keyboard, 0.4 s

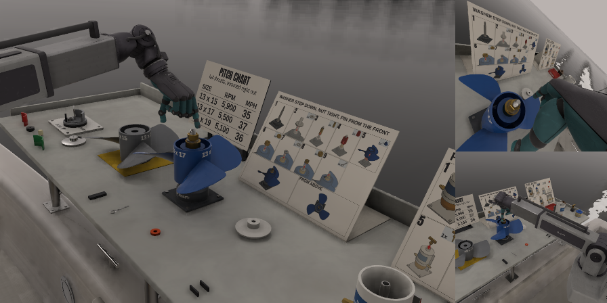R -110 414 1161, 1 100 1, 90 -1 -45, 59, tips 15 -6 122, 15 100 120, 6 36 87, -9 31 78, -18 32 70. Base. Camera 1470, 1 39 92, 100 -4 0

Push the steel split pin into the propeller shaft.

> a85 f6 s43 e12 x23 thumb 0 13 -10 index 0 -13 -10
